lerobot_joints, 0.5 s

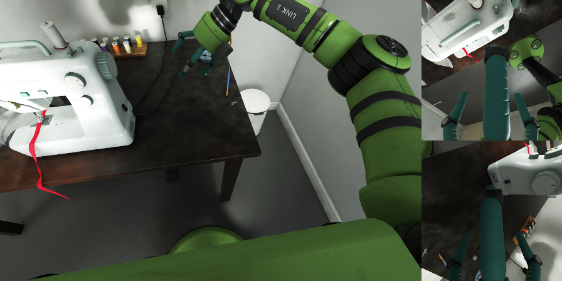R joints 90 27 -78 69 -64 73 31, 577 -9 240, 1 67 -75, -16 74 65, 102. L joints 139 36 -117 55 119 -116 16, 490 327 443, 0 0 -100, 0 -100 0, 102. Torso joints 643. Camera 120 -11 549, 55 -9 -83, -16 -99 0
{"right_j1.pos": 90.0, "right_j2.pos": 26.5, "right_j3.pos": -77.6, "right_j4.pos": 69.2, "right_j5.pos": -64.1, "right_j6.pos": 72.7, "right_j7.pos": 31.5, "right_grip.pos": 100, "left_j1.pos": 139.1, "left_j2.pos": 36.4, "left_j3.pos": -116.6, "left_j4.pos": 55.1, "left_j5.pos": 119.2, "left_j6.pos": -115.9, "left_j7.pos": 16.3, "left_grip.pos": 100, "t1.pos": 642.9}

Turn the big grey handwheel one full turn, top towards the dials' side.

{"right_j1.pos": 85.9, "right_j2.pos": 20.7, "right_j3.pos": -79.4, "right_j4.pos": 63.7, "right_j5.pos": -50.4, "right_j6.pos": 58.0, "right_j7.pos": 93.1, "right_grip.pos": 100, "left_j1.pos": 139.1, "left_j2.pos": 36.4, "left_j3.pos": -116.6, "left_j4.pos": 55.2, "left_j5.pos": 119.2, "left_j6.pos": -115.9, "left_j7.pos": 16.3, "left_grip.pos": 100, "t1.pos": 642.8}
